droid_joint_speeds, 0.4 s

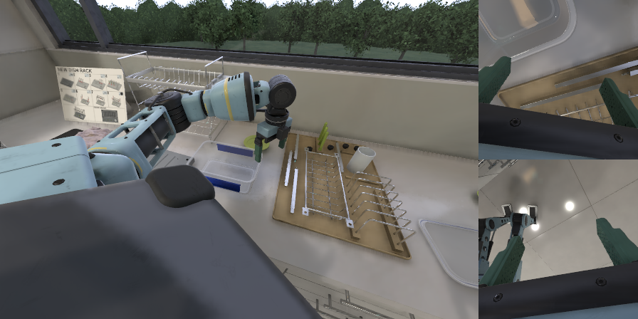R joints 125 79 -74 123 108 -111 36, 354 -381 1108, 0 0 -100, 20 -98 0, 90. L joints 105 53 -74 96 85 -100 129, 524 317 983, 0 0 -100, 100 -5 0, 110. Torso joints 434. Base. Head 49 43. Camera 154 63 1349, 48 55 -68, 75 -66 0

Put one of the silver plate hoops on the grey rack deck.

[0.00, -0.01, 0.00, 0.00, 0.00, 0.00, 0.02, 0.19, 0.00, 0.01, 0.00, 0.00, 0.00, 0.00, -0.01, 0.00, 0.000, 0.019, -0.141, -0.339, 0.00, 0.00]
